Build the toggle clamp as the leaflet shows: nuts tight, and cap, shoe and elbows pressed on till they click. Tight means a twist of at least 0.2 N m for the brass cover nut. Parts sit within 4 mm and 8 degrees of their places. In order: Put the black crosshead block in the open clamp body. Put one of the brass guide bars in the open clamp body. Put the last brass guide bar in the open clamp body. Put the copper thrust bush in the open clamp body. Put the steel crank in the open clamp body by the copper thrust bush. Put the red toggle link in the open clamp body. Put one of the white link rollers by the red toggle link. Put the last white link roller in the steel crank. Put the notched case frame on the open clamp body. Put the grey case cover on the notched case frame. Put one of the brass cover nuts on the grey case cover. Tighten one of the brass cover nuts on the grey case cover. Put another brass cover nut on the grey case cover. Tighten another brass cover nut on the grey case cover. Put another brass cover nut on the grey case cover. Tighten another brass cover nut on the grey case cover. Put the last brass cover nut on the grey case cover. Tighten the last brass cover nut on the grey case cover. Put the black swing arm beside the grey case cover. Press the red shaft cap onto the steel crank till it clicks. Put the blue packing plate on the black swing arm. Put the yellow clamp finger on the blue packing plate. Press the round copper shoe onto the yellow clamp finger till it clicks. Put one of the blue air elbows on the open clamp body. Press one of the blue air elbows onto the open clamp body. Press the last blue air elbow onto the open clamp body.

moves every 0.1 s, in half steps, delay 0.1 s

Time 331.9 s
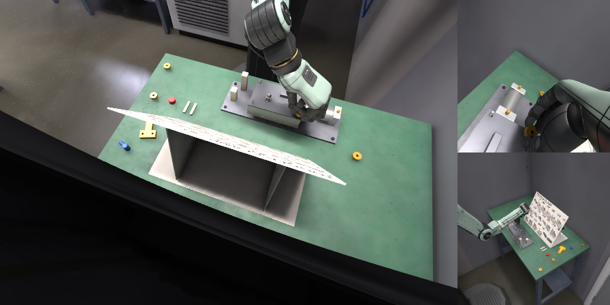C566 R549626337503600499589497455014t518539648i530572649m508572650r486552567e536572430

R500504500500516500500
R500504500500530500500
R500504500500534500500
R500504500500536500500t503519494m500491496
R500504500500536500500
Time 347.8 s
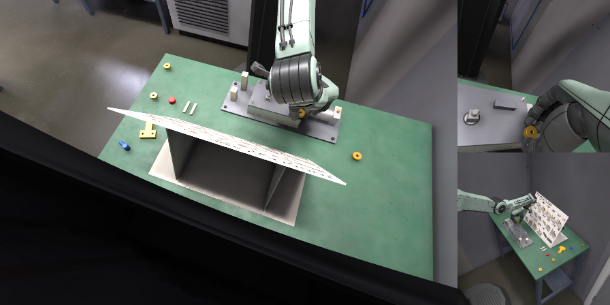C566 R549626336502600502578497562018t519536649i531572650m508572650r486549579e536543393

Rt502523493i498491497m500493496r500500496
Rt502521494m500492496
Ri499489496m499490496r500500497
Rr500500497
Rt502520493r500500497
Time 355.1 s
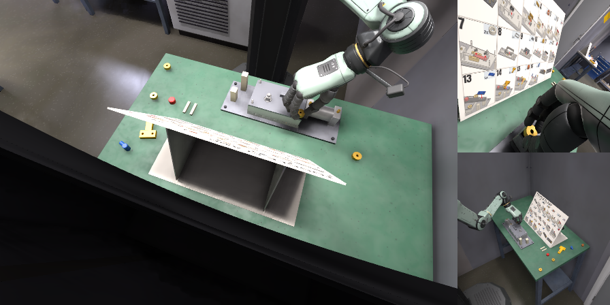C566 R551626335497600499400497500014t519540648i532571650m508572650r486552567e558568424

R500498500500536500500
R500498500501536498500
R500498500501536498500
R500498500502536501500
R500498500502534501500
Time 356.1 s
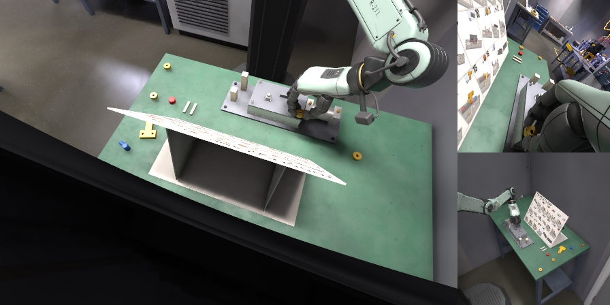C566 R551626334497600501423497564014t519539648i532571650m508572650r486552567e560550401

R499498502501520498500
hold
hold
R502498501500500500500t502515496i498493498m500492497
Rt501505499i499497499m500497499
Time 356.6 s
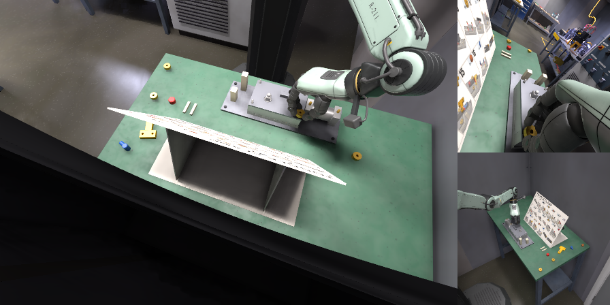C566 R550626334498600502432497573014t519539648i532571650m508572650r486552567e560545395

Rt499500500i500500499m500501500
Rt499499500i500501500
R500498500m500501500
Rt500499500i500501500m500501500
Rt500497500i500502500m500503500
Rt500495499i499505499m500505499r500499503
Rt500497500i499505500r500499506
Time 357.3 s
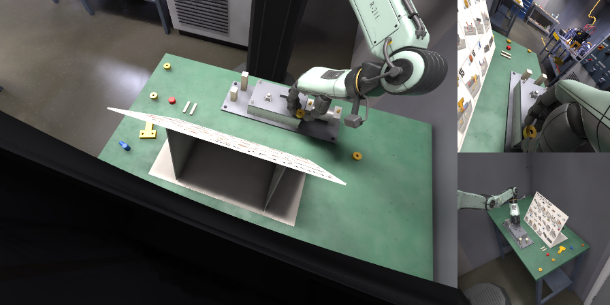C566 R550626334498600502432497573021t519536649i532575650m508576650r486552567e560545395

Ri499503500m500502500r500499506
Rr500499507
Rr500499506
Rr500498505
hold
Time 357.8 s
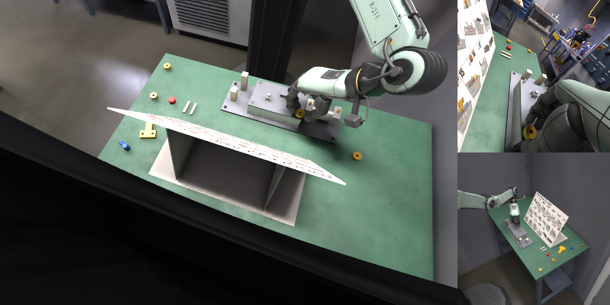C566 R551626334498600502432497573027t519533649i531579650m508579650r487549578e560545395

hold
R500500500500484500500
R502500501500468500500
R500500503500464500500
R500500503500462500500
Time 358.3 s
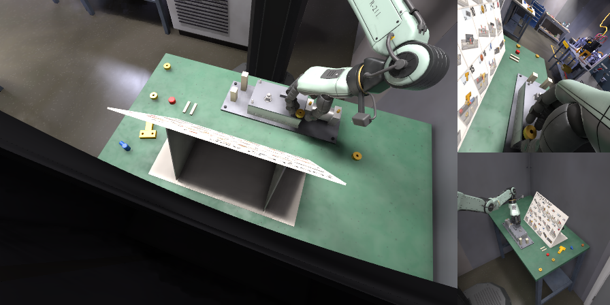C566 R551626334498600502424497565027t519533649i531579650m508579650r487548580e560549399

R502500501500462500500
R500500500499464502500
R500500500499464502500
R502502501500462500500
R500500503500462500500
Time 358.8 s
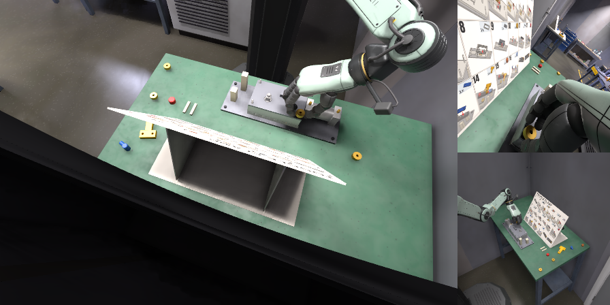C566 R551626335497600501405497530027t519533649i531579650m508579650r487548580e560560411

R499500502497464500500
R499500502497464500500
R500502500500464500500
R500502500500464500500
R500500500500462500500
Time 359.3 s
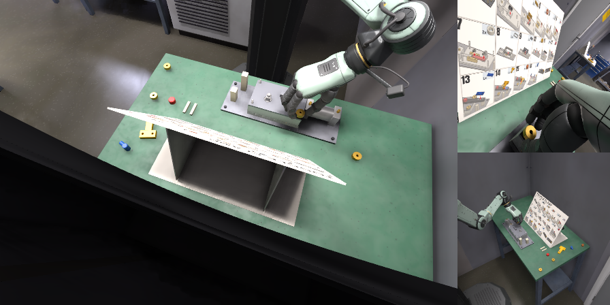C566 R551626335497600500400497498027t519533649i531579650m508579650r487548580e558568423

R500500503499462502500
R499500502497464500500
R499500502498464499500
R499500502500464500500
R500502500500464500500
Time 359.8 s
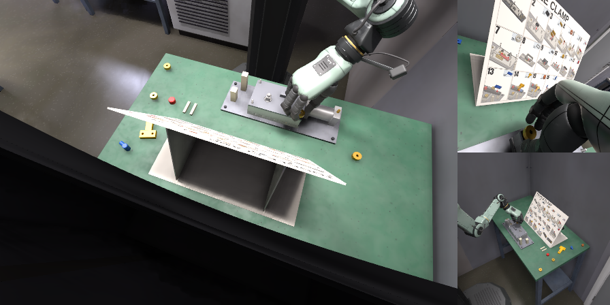C566 R551626336498600499409497459027t519533649i531579650m508579650r487548580e555574434

R500500500498464499500
R499500502498462499500
R499500502500462500500
R499500502500464500500
R500500500498464499500
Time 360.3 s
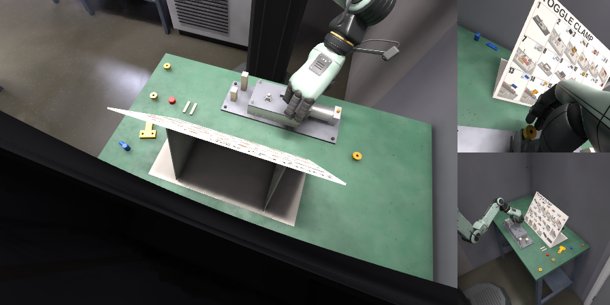C566 R551626336498600498427497432027t519533649i531579650m508579650r487548580e551577444

R500502500498464499500
R499500502500464500500
R499500502500464500500
R498500499498462499500
R498500499498462499500
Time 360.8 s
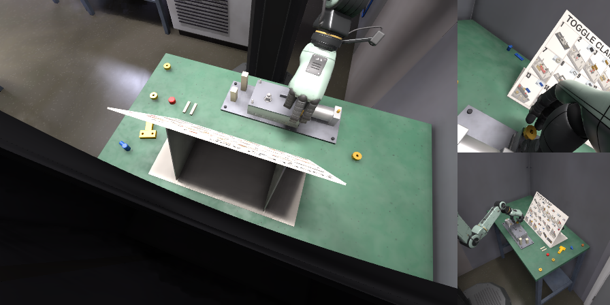C566 R551626337499600498459497409027t519533649i531579650m508579650r487548580e547579451

R499500502498464499500
R499498502500464500500
R499500502500464500500
R498500499498464499500
R497502500500464500500
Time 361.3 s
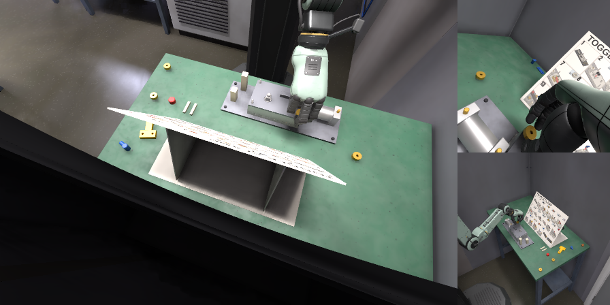C566 R551626337500600497494497400027t519533649i531579650m508579650r487548580e545580453

R499500502500462500500
R500500500501462498500
R498500499501464498500
R498500499500464500500
R498500499500464500500
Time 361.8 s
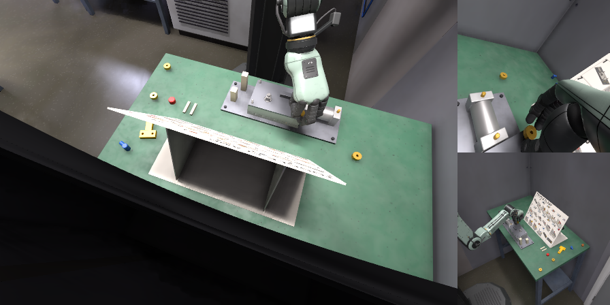C566 R550626337501600497529497404027t519533649i531579650m508579650r487548580e543579451

R500500500501462498500
R500498500501462498500
R498500499500464500500
R498500499500464500500
R500500500500464500500
